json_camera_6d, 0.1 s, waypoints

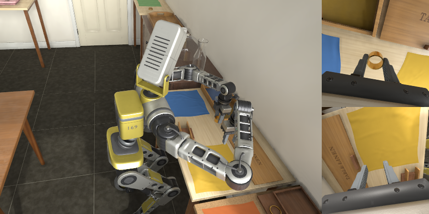R 325 160 1061, -6 75 65, -98 8 -19, 40. L 326 66 1269, -6 76 65, 21 65 -73, 37. Base. Camera 936, 6 -76 -65
{"right": {"position": [0.325, 0.160, 1.061], "rotation": [0.197, 0.651, -0.733, -0.978, 0.082, -0.190], "gripper": 0.040}, "left": {"position": [0.326, 0.066, 1.269], "rotation": [0.976, -0.091, 0.200, 0.210, 0.645, -0.735], "gripper": 0.037}, "base": [0.000, 0.000, 0.000]}

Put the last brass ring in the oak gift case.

{"right": {"position": [0.325, 0.161, 1.061], "rotation": [0.190, 0.649, -0.736, -0.980, 0.076, -0.186], "gripper": 0.040}, "left": {"position": [0.335, 0.032, 1.305], "rotation": [0.976, -0.089, 0.200, 0.209, 0.647, -0.733], "gripper": 0.029}, "base": [0.000, 0.000, 0.000]}
